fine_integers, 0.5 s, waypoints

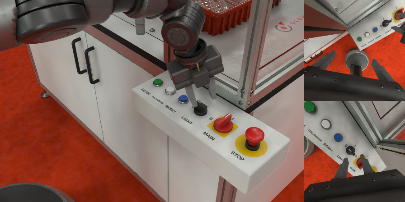R 673 26 59, 24 13 -96, 91 30 27, 37. L 523 179 186, 0 0 -100, 0 -100 0, 110. Camera 617 -609 573, -8 77 -64, 100 7 -3
67333,2574,5939,17478,24321,3772,3667,52269,17925,18551,31411,9,-7,11000

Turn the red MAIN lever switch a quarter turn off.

69684,216,5951,24579,18389,4205,3667,52240,17919,18583,31414,11,-2,11000
